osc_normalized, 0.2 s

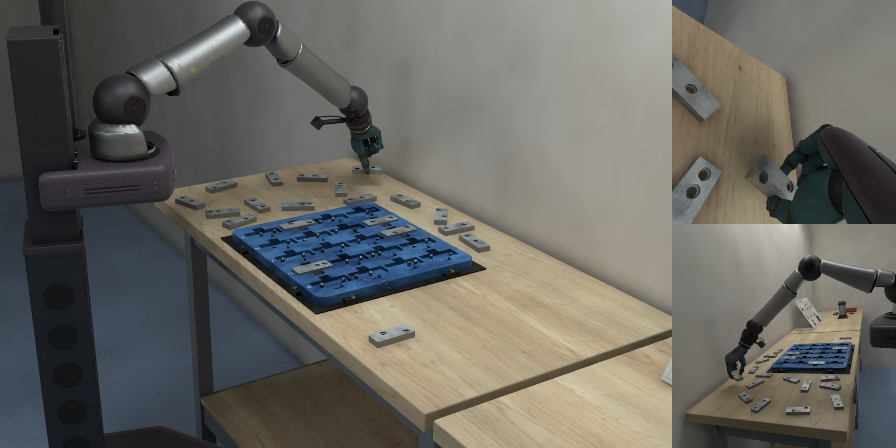R 686 342 47, 24 -7 -97, 30 96 0, 11, tips 16 29 124, 15 67 125, 6 43 69, -10 40 63, -18 34 62. Base. Camera -7 -1902 810, 24 90 -37, 97 -26 0

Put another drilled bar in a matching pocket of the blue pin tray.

[-0.172, -0.214, 0.029, 0.003, -0.003, -0.358, 1.00, 0.000, 0.000, 0.000, 0.000, 0.000, 0.000, 0.000, 0.000, 0.000, 0.000, 0.000, 0.000, 0.000, 0.000, 0.000, 0.000, 0.000, 0.000]
